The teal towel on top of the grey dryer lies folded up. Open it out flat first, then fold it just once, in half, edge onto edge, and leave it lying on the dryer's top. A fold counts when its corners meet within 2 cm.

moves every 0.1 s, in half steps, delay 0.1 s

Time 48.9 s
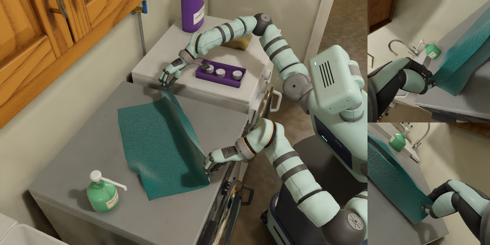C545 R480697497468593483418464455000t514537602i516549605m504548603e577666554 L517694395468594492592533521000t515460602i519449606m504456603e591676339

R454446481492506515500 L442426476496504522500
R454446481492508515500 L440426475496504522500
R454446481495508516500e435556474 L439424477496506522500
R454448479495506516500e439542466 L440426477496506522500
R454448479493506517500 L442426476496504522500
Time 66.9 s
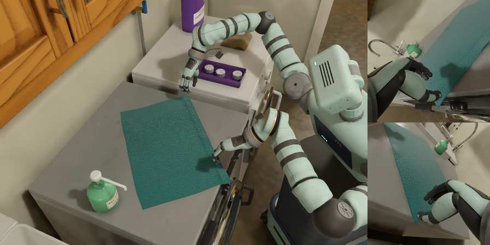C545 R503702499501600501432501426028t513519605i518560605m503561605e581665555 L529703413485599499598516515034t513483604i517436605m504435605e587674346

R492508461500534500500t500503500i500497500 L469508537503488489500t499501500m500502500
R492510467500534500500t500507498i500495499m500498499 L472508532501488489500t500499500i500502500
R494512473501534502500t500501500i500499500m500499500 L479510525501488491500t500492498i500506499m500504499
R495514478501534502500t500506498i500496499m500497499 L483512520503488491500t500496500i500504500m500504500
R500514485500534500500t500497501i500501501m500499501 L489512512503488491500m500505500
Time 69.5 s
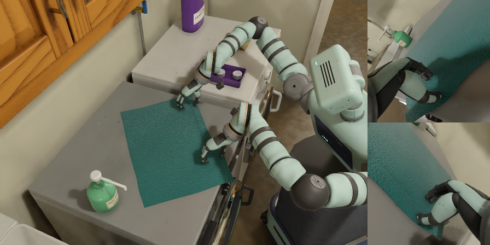C545 R502716488497600499405497469038t513515604i518565605m503566605e573670553 L522716424498600500594502533041t513488604i518435606m503435605e578676365

R507510502t500478499i500505500m500505500 L507508502t499518498i500494500m500494500
R508510504t500481499 L509508503t499516499i500495500m500495500
R509508503t500480498i500505500m500506500 Lt500515499i500494500m500495500
R509508503t500481497i500505500m500505500 L509506501499500503500t500514498i500495500m500494500
R508508504t500484497i500505500m500505500 L509506503i500496500m500495500
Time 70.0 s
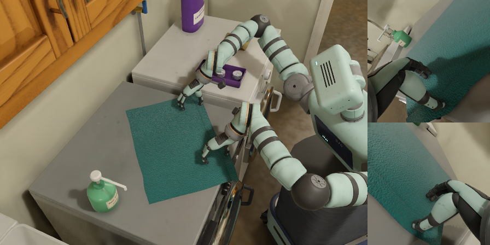C545 R504716489498600499405498469060t513499604i518572605m503572605e575668553 L523716425499600500594501533061t512502604i518427606m503428605e578676365

R509508501t500487497i500506500m500506500 L509506503t501511498i500495500m500492500
R509506501 L509506501t501509498m500491500
R509506503i500505500m500507500 L509504501t501508498i500495500m500490500
Rt500494498m500507500 L509504503m500490500
R509504501i500504500m500509500 L509504503t501506499i500496500m500489500
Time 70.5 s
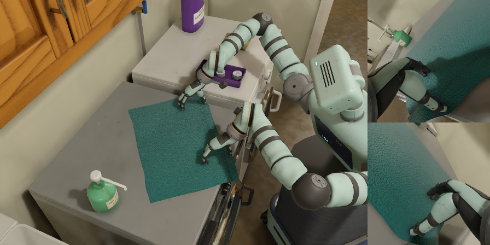C545 R505716489498600499405498469076t513490603i518579605m503578605e577666553 L525716425498600500594502533076t512509603i518420606m503421605e579675365

R509504503t500495499i500503500m500509500 L507504502t501502500i500496500m500490500
R508504504t501497499i500503500m500507500 L506504500t501499500i500496499m500490499
R507504502t500497499i500504500m500506500 L506502500t501497501i500496499m500490499
R506504500t500499500m500501500 L504502501t500496501
Rt500500501m500498500 Lt500496502m500495500
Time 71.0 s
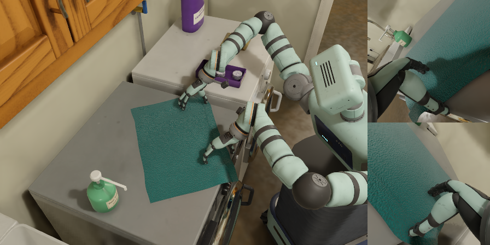C545 R506716490498600499405498469081t513490603i518586605m503589605e579664553 L526717426497600499594503533081t513511602i518413605m503410604e579675365

R504504501t501501501 Lt499495502m501498500
Rt501502500 Li500501501m501500501
Rt501502500 Lt499495502i500502501m500502501
R503502501t500504501i499497500m500497500 L502496499i500503501m500504501
R502482499498502507500t500507502i499497501m500498501 L502476499499510503500t500497501i500504501m500503501
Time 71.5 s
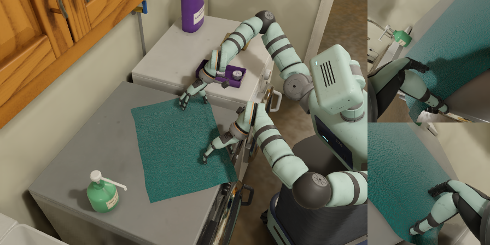C545 R507716490499600499405498468081t513492603i518586605m503587605e579664553 L527717426497600499594503533081t513509604i518413605m504408605e579675365

R502460499497506511500t500512502i499494501m500496500e509496501 L503456497499518509500t500493502i500507502m500505501
R505458503498508513500t500503500i500498500m500499500 L510458493498522515500t500486502i499511501m500507500
R509470508498510513500t500505501i500497501m500498500 L514470485500524519500t500486502i499510501m500507500
R509482514498510513500t499497499i500502499m500498500 L518482471500526521500t500501499i500498499m500502500
R509488522498510513500t500502499i500498499m500495500 L524486461501526523500i500494498e520538429
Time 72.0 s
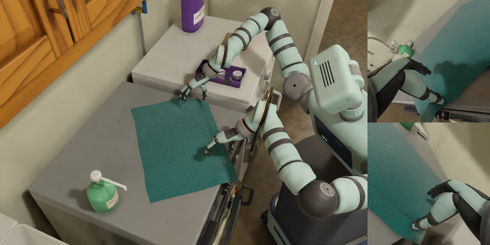C545 R507709491489599498404488475070t513500605i517582606m503583605e584660553 L528708424485599500598515515060t513494607i517426607m504417606e581674358

R511490528497510511500t500501499i500499499 L529490451501524523500t500504499i500497499m500501500e528542422
R514490533498510513500t500503500i500494499m500495500 L533490446501524523500t500504499i500498499m500501499
R517492535498510513500t500503500i500499499m500496500 L536492447499526523500t500499499i500501499m500504499
R518494532498512513500t500505500i500497500m500495500 L535494451498526521500t500499500i500502500m500504500
R518496530498512513500t500504500i500496500m500496500e529502506 L530498461500524521500t500501500i500501500m500501500
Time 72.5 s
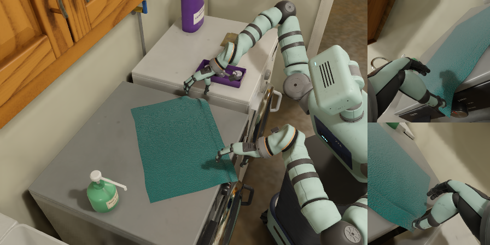C545 R510707500476597496404476485061t513503605i517577605m503576605e597653552 L536706411463593506592537491068t513500605i517421605m504418605e591684336

R518500526499510511500t500503500m500496500e521514514 L525504473503524522500t500495500i500505500m500503500
R519512521501510510500e514514512 L522528485505522524500t500499500i500502500
R520520517500508508500t500503500i501500500m500499500 L521546494505520522500t500497500i500503500
R513514507499504504500t500510500i500495500m500497500 L514532498504512513500t500489500i500508500m500506500
Rt500501500i500499500m500499500 L506510498t500499500i500501500m500501500
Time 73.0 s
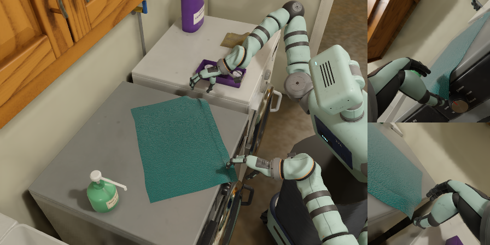C545 R514710506466594498406466494053t513507605i518574606m503572605e606655554 L541712406447583517579555474062t513498605i517425605m504422605e604699322

R503498501t500498500i500499500m500501500 Lt500492500i500505500m500504500
Rm500501500 Lt500506499i501495500m500499500
hold
hold
Lt500503500i500498500
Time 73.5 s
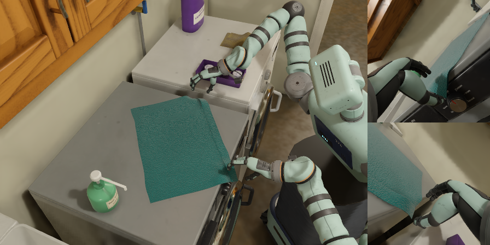C545 R514710506466594498406466494052t513507605i518572606m503572605e606655554 L541713406447583518579556474059t513496604i518425605m504424605e606701321

Lt500501500
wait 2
L494518500
L487536500
R500498500 L485534500
L486522502
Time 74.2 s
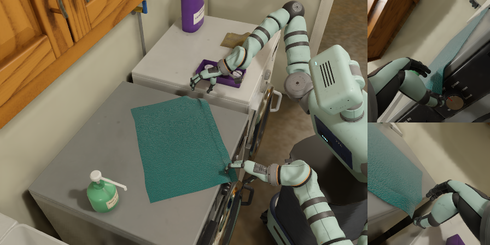C545 R514710506466594498406466494052t513507605i518572606m503572605e606655554 L539718406447583518579556474062t513498604i518424605m504424605e605704322

L487510506
L485500507
L489496505
L494494502
L498490501
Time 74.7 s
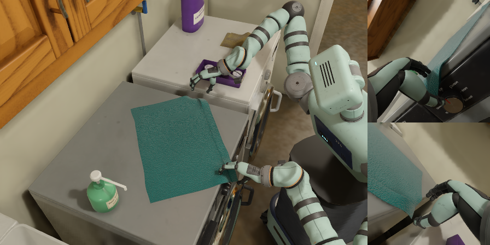C545 R514710506466594498406466494052t513507605i518572606m503572605e606655554 L535720407447583518579556474062t513498604i518424605m504424605e603707324

L501484502
L503480501
L502480499
L502486499
hold
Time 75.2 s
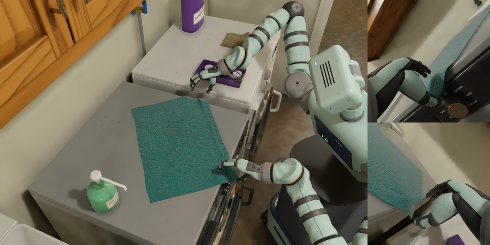C545 R514710506466594498406466494052t513507605i518572606m503572605e606655554 L535717408447583518579556474062t513498604i518424605m504424605e602705324

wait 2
Lt500497500i500501500m500501500
L503498501t500491500i500505500m500503500
L501500502t500495500m500505500
Lt500495500i500505500m500505500
L501500502i500504500m500505500
Lt500495500m500501500
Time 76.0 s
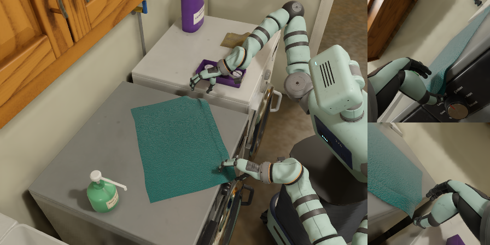C545 R514710506466594498406466494052t513507605i518572606m503572605e606655554 L534717408447583518579556474050t513492604i518429605m504429605e602705325

L501498502t500499500m500502500
L501498502t500498500i500501500
Lt501491499i500507499m500504499
L502498499t500498500i500502500m500502500
Lt500496500i500503500m500502500
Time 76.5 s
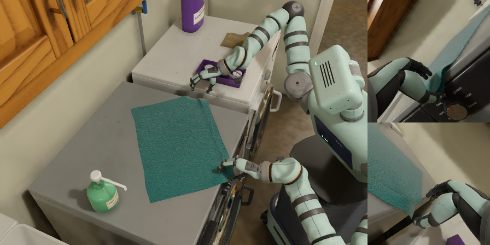C545 R514710506466594498406466494052t513507605i518572606m503572605e606655554 L534718409447583518579556474040t513486604i518434605m504432605e601706325

Lt500502500i500499500m500501500
Lt500502500m500501500
Lt500499500i500502500m500502500
L506496498502500506500i500502500m499500500
L508496498503500510500t500492499i500505500m500501500
L510496497504500511500t500496500m500504500
L510498497504500511500t500496500i500504500
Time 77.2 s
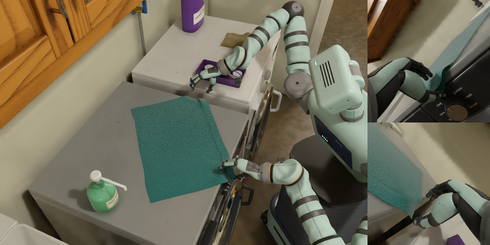C545 R514710506466594498406466494052t513507605i518572606m503572605e606655554 L534717408445581519577558475037t513485604i518436605m503434605e602708325

L508498498504500511500t500498500i500504500m500504500
L508498498504500511500t500497500i500504500m500504500
L508498498i500504500m500504500
L506498498t500497500i500504500m500504500
L506500498t500497500i500504500m500504500
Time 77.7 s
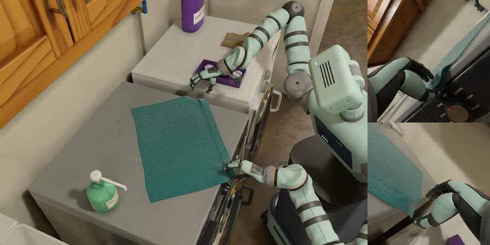C545 R514710506466594498406466494052t513507605i518572606m503572605e606655554 L536717408437575521571567476025t513479604i518443605m504440605e605713324

L508502498i500504500m500506500
Lt500497500i500504500m500504500
L506500498t500497500i500504500m500504500
L508500498i500504500m500504500
L508500498t499497500i500504500m500504500
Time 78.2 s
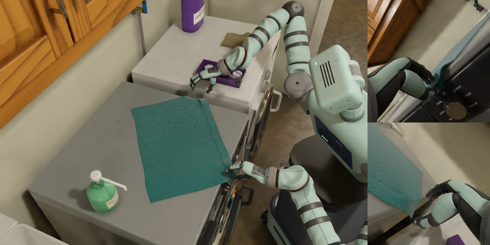C545 R514710506466594498406466494052t513507605i518572606m503572605e606655554 L537718407437575521571567476015t513476604i518448605m504446605e606713323

L506500498t499497500i500505500m500504500
Lt500496500i500505500m500504500
Lt500496500i500505500m500504500
Lt500496500i500505500m500504500
Lt500496500i500506499m500504500
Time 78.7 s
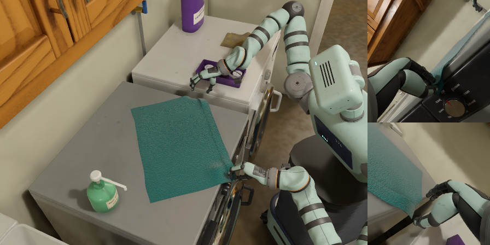C545 R514710506466594498406466494052t513507605i518572606m503572605e606655554 L538719407437575521571567476005t513471604i518454606m504452605e607714323

Lt500496500i500506498m500504500
Lt500495500i500506498m500505500
Lt500494500m500505500
Lt500493500m500505500
Lt501494498i499502499m500501499
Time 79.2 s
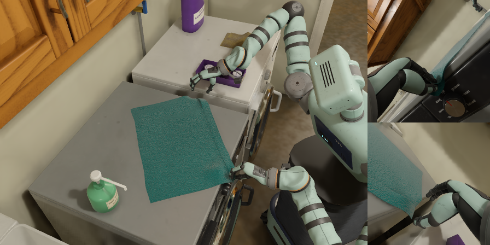C545 R514710506466594498406466494052t513507605i518572606m503572605e606655554 L537719407437575521571567476000t512469605i519458606m504458605e607714323

Lt502486495i498508497m500505497
Lt503478491i497513494m500508495
L504488501t503476490i498515493m501509496
L506472500499500496500e491468499
L508460500498498492500
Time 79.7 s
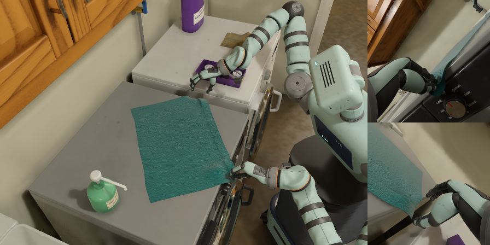C545 R514711506466594498406466494052t513507605i518572606m503572605e606655554 L538718407437575521571566476000t511466605i519460605m503459606e607713323

L508456498498498492500
L505452496498498492500
L504450492498496492500
L501450491497494490500
L501448489497492490500
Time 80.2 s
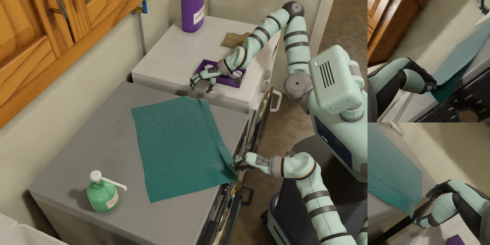C545 R514710506466594498406466494052t513507605i518572606m503572605e606655554 L539706406443580517577560477000t511466605i517459605m505459606e604700323

L500444485498492492500
L499442484498494492500
L498440480497494490500
L497438476497492490500
L495436476498492492500
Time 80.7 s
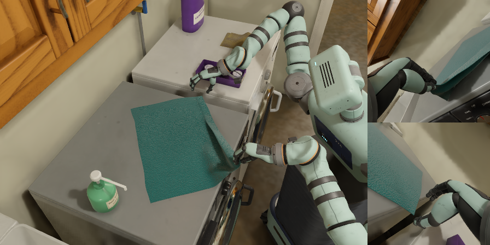C545 R514710506466594498406466494052t513507605i518572606m503572605e606655554 L538691402449585512583552481000t511465605i517459605m505459606e604686323

L492436475498494492500
L496452480498496494500
L501476489
L503492495500498500500
hold
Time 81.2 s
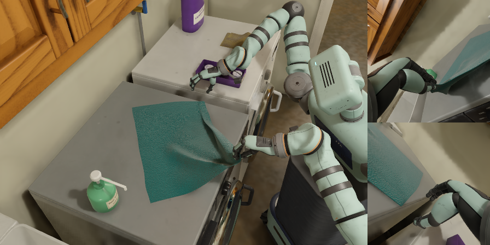C545 R514711506466594498406466494052t513507605i518572606m503572605e606655554 L537680397454588509587547484000t512465605i517459605m505459606e605677324

hold
hold
hold
hold
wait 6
R498488492504488492500t500499500i500501500m500501500e486504502
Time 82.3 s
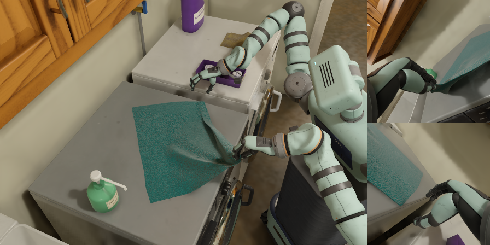C545 R514710506466594498406466494052t513507605i518572606m503572605e606655554 L537680397453588509587547484000t512465605i517458605m505459606e605677324

R493482485506474486500t500498500i500502500m500502500e478506505 Le502496499
R492480480506470486500e474506504
R493480477504470486500t500498500
R494482473504468486500m500501500
R495484470506468486500i500501500m500501500
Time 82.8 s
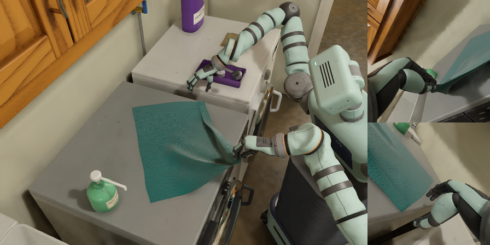C545 R512707501479598496407479470056t513505605i518574606m503574605e602656555 L537680397453588509587547484000t512465605i517458605m505459606e606676324

R498488467505470484500t500499500
R500488466504470484500t500498500i500502500m500502500
R501492464504468486500
R502494460507468487500t500499500m500501500
R504496453509468489500
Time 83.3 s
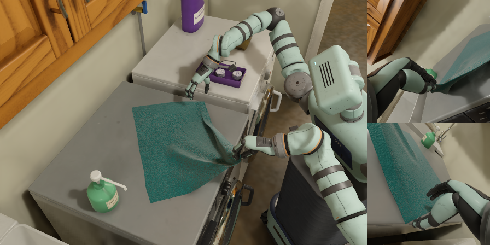C545 R511705492494600497418494443060t513503605i518575606m503576605e590662556 L537680397453588509587547484000t512465605i517458605m505459606e606676324

R510498443510468491500
R513500433512470490500
R514500429512470490500
R514502431510468491500
R513504440510470493500
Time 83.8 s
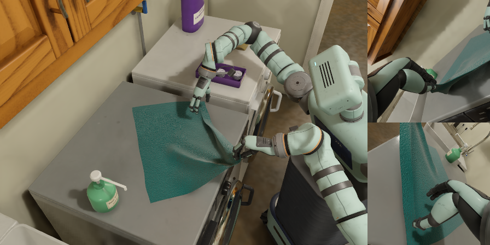C545 R514705475504600507440508421060t513503605i518576606m503576605e568674552 L537680397453588509587547484000t512465605i517458605m505459606e606676324

R512508459510472493500e441530459
R509514476508476493500
R508526493505486496500 L504496501
R509538508
R512526519
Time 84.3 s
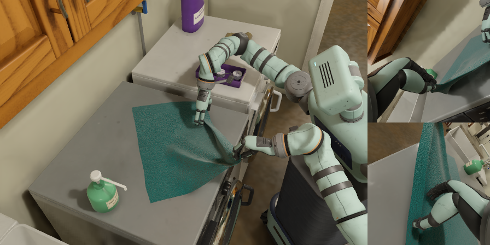C545 R516711468507598516458517411060t513503605i518576606m503576605e555682544 L537680397453588509587547484000t512465605i517458605m505459606e606676324

R516506524500500500500
R518496530
R519496534
R516498539
R513496542
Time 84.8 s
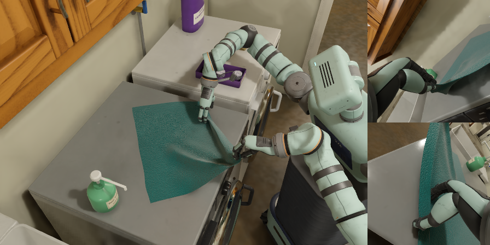C545 R520714476507599516458517411060t513503605i518576606m503576605e564678550 L537680397453588509587547484000t512465605i517458605m505459606e606676324

R509496543
R509496543
R509496543500500500500
R511498543498500501500
R513498542
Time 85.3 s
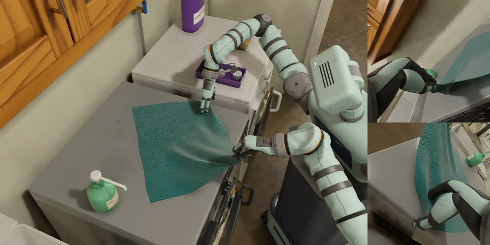C545 R522714488507599515458517411060t513503605i518576606m503576605e577668555 L537680397453588509587547484000t512465605i517459605m505459606e606676324

R513496542498500501500
R517496541498500501500
R521498542497500503500
R523498541497500503500
R523498541496500501500e536500508
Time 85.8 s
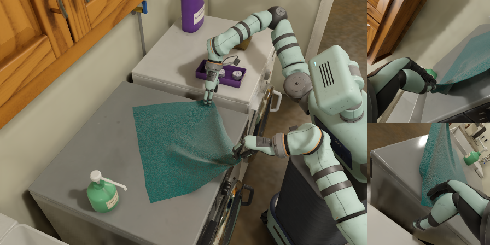C545 R526714500505599512457513411060t513503605i518577606m503576605e591661556 L537680397453588509587547484000t512465605i517459605m505459606e606676324

R518496538493500504500e531512513
R511492534489500505500e528520515
R505476530482500510500e530526516
R503466524474500512500e530532516
R502474514483500507500e516520510
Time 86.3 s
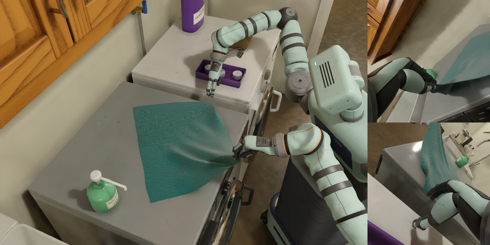C545 R528711509499600499457498410060t513503605i518576606m503576605e603664559 L536680397454588509587547484000t512465605i517459605m505459606e606676324

R503488503495500504500e497506503
hold
hold
R502498499
hold
hold
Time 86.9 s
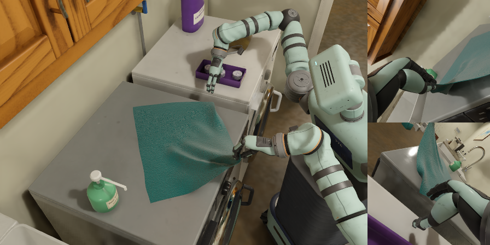C545 R528709510496600493457493410060t513503605i518576606m503576605e606667561 L537680397453588509587547484000t512465605i517459605m505459606e606676324

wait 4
R470496470509502495500e437508499
R439494444520506490500e384510492
R437496444522506489500
R454498458520506490500
R475506474513504494500
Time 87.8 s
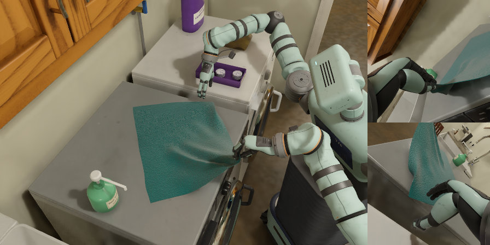C545 R518709502503600505454506411060t513503605i518576606m503576605e588668559 L536680397454588509587547484000t512465605i517459605m505459606e606676324

R488516489
R495522497503502501500
R497526499
R497518499
R497504499
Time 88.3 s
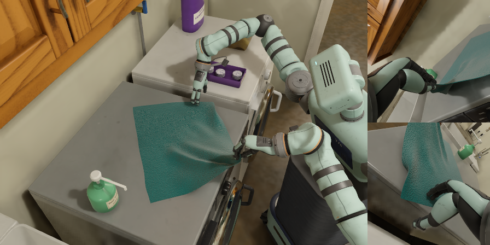C545 R513715499506599511452513413060t513503605i518576606m503576605e580670557 L537680397453588509587547484000t512465605i517459605m505459606e606676324

R497504503 L501498502
R494504506 L497498505499500498500
R492504507m500502500 L498496507
R490502509 L499496509
R489502512 L499496511
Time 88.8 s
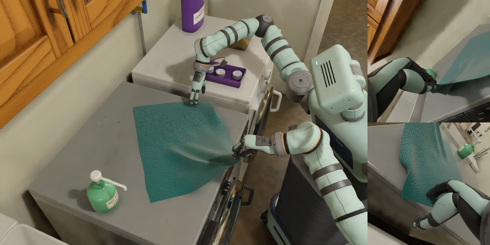C545 R512715499506599510452512413059t513503605i518575606m504575605e579670557 L536680398454588509587547484000t512465605i517458605m505459606e605675325

R485502513502500499500 L499496511
R484502515m499501501 L498496513
R482502516 L498496515
R480502517i499499500 L500496519
R479504519i499499499 L498496521
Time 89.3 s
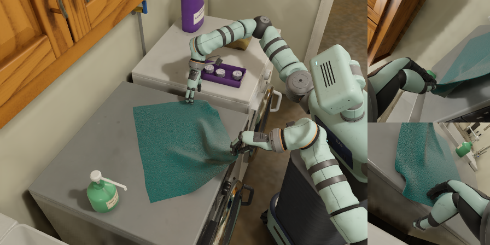C545 R507715502506599510453512413060t513503605i518576606m504576605e577671556 L535680401454588509587547484000t512465605i517458605m505459606e602675328

R475504520i499499499 L496496522
R475504520 L496496520
R485504513m498500501 L498496513
Ri501500501
R501502504 L502496499
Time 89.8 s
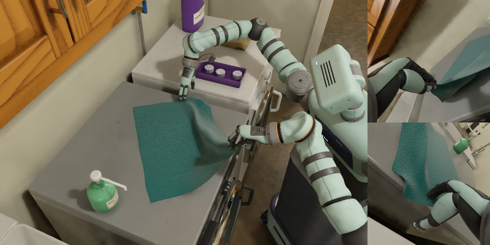C545 R501715506506599510453511413060t513503605i517575605m504576605e574672555 L534680407454588509587547484000t512465605i517458605m505459606e598673332

hold
hold
Rm498500500
Ri500501500
hold
Rm498499501
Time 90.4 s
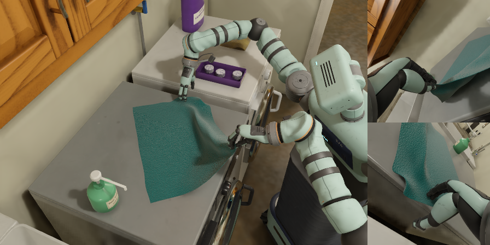C545 R501715507505599510453511413060t513503605i517575606m504576605e574672555 L534679407454588509587547484000t512465605i517458605m505459606e598673331

Ri501500500
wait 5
Ri500501499
hold
R497504505 L499498504
R493504511m499499500 L497498511
R490504516 L496496516
R488504516i500500501 L496496516
R488502516 L496498516
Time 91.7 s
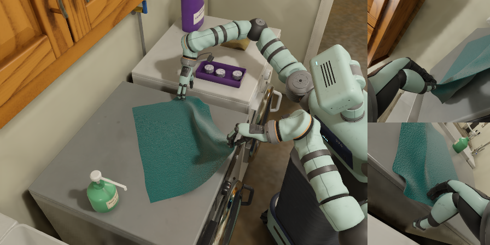C545 R500715508505599510453511413060t513503605i518575605m503576605e573673555 L533679409454588509587547484000t512465605i517458605m505459606e597673333

R490502516m499499501 L496498514
R493502511 L497496511
Ri499500500
R499504504
Rm500499501
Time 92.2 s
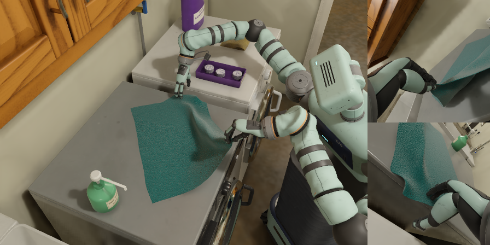C545 R497715511506599510453511413060t513503605i518576606m503576605e572673554 L532679412454588508587547484000t512465605i517458605m505459606e595672336

Ri499500500
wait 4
R502504508 L499498504
R504502513 L497498509
R503504518 L497496511
R503504518 L497496511
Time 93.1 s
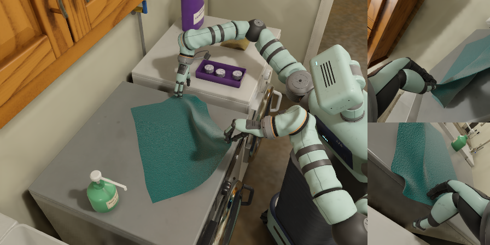C545 R497715512505599510453511413061t513503605i517576605m504577606e572673554 L532679413454588509587547484000t512465605i517458605m505459606e594672337

Rm499497500 L500498506
Rm499496500
Rm499495500
hold
Ri501500500 L503496501
Rm499494501
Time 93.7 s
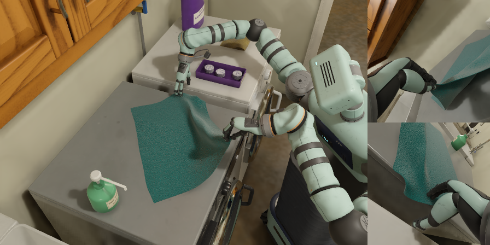C545 R497715514505599510453511413061t513503605i517576605m504578605e573673555 L531679414454588509587547484000t512465605i517458605m505459606e593672338

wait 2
Rm499494500
hold
R504494505495506504500
R504482505486514509500i500499500m500495500
R504478501479518515500m501501500
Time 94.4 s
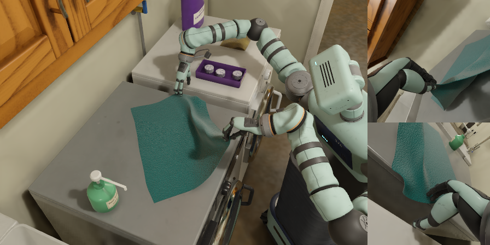C545 R497715514503600506449507414058t513503605i518576605m503572605e574672555 L531680414454589509587547484000t512465605i517458605m505459606e593672338

R503486495478516517500
R498492492476516518500t500502500m501499500
R495494491477516520500t500499500m500501500
R495496489477514520500t500501500i500499500m500499500
R494496487477514520500t500507500i500495500m500498500e517508507
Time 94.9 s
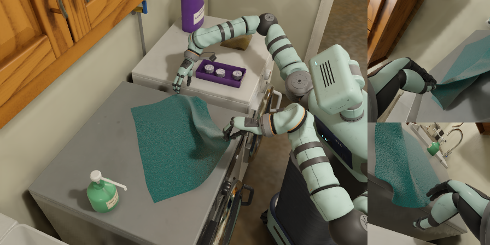C545 R495712512486598485438480424057t513503605i518575605m504572605e584669558 L531679414454588509587547484000t512465605i517458605m505459606e593672338

R495498489479514519500t500502500i500498500m500501500e514516510
R497502490480512517500t500505500i500497500m500499500e512520511
R501510491485508513500t500498500i500501500m500502500e505520509
R502522493489502512500m500501500e498524507
R499524490t500498500e489522504
